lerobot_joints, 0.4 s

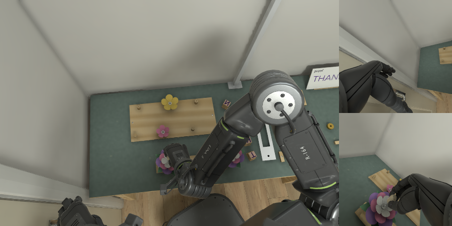R joints 126 -2 -122 128 67 -73 150, 394 34 149, 13 9 -99, 96 -25 10, 7, tips 12 29 104, 21 50 105, 5 48 105, -8 36 47, -18 35 43. L joints 27 137 14 137 117 -68 66, 328 269 388, 0 0 -100, -94 -34 0, 81, tips 13 10 103, 18 -89 104, 3 -90 105, -11 -90 102, -24 -88 86. Torso joints 705. Base. Camera 246 120 979, 32 -19 -93, -51 -86 0
{"right_j1.pos": 126.5, "right_j2.pos": -1.7, "right_j3.pos": -122.2, "right_j4.pos": 128.0, "right_j5.pos": 67.1, "right_j6.pos": -73.2, "right_j7.pos": 150.0, "right_grip.pos": 9, "right_thumb_x.pos": 12.4, "right_thumb_y.pos": 29.2, "right_thumb_z.pos": 104.2, "right_index_x.pos": 20.8, "right_index_y.pos": 49.8, "right_index_z.pos": 105.3, "right_middle_x.pos": 4.7, "right_middle_y.pos": 47.5, "right_middle_z.pos": 104.8, "right_ring_x.pos": -8.4, "right_ring_y.pos": 35.8, "right_ring_z.pos": 47.2, "right_little_x.pos": -18.3, "right_little_y.pos": 35.4, "right_little_z.pos": 42.8, "left_j1.pos": 26.5, "left_j2.pos": 136.6, "left_j3.pos": 14.0, "left_j4.pos": 136.6, "left_j5.pos": 117.1, "left_j6.pos": -68.2, "left_j7.pos": 66.3, "left_grip.pos": 100, "left_thumb_x.pos": 12.6, "left_thumb_y.pos": 10.4, "left_thumb_z.pos": 103.3, "left_index_x.pos": 17.7, "left_index_y.pos": -89.1, "left_index_z.pos": 104.2, "left_middle_x.pos": 3.4, "left_middle_y.pos": -89.5, "left_middle_z.pos": 105.2, "left_ring_x.pos": -10.5, "left_ring_y.pos": -90.1, "left_ring_z.pos": 102.1, "left_little_x.pos": -23.7, "left_little_y.pos": -87.9, "left_little_z.pos": 85.7, "t1.pos": 705.1, "forward.pos": 0.0, "left.pos": 0.0, "turn_left.pos": 0.0}

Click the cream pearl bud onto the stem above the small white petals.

{"right_j1.pos": 122.9, "right_j2.pos": -1.4, "right_j3.pos": -121.9, "right_j4.pos": 127.9, "right_j5.pos": 63.8, "right_j6.pos": -75.5, "right_j7.pos": 150.4, "right_grip.pos": 0, "right_thumb_x.pos": 14.8, "right_thumb_y.pos": 43.4, "right_thumb_z.pos": 99.2, "right_index_x.pos": 18.2, "right_index_y.pos": 39.5, "right_index_z.pos": 101.5, "right_middle_x.pos": 5.1, "right_middle_y.pos": 43.2, "right_middle_z.pos": 103.3, "right_ring_x.pos": -8.5, "right_ring_y.pos": 35.3, "right_ring_z.pos": 46.8, "right_little_x.pos": -17.8, "right_little_y.pos": 34.6, "right_little_z.pos": 42.6, "left_j1.pos": 26.7, "left_j2.pos": 136.6, "left_j3.pos": 13.9, "left_j4.pos": 136.7, "left_j5.pos": 117.0, "left_j6.pos": -68.2, "left_j7.pos": 66.3, "left_grip.pos": 100, "left_thumb_x.pos": 12.6, "left_thumb_y.pos": 10.4, "left_thumb_z.pos": 103.3, "left_index_x.pos": 17.7, "left_index_y.pos": -89.1, "left_index_z.pos": 104.2, "left_middle_x.pos": 3.4, "left_middle_y.pos": -89.5, "left_middle_z.pos": 105.2, "left_ring_x.pos": -10.6, "left_ring_y.pos": -90.1, "left_ring_z.pos": 102.1, "left_little_x.pos": -23.7, "left_little_y.pos": -87.9, "left_little_z.pos": 85.7, "t1.pos": 705.2, "forward.pos": 0.0, "left.pos": 0.1, "turn_left.pos": 0.0}
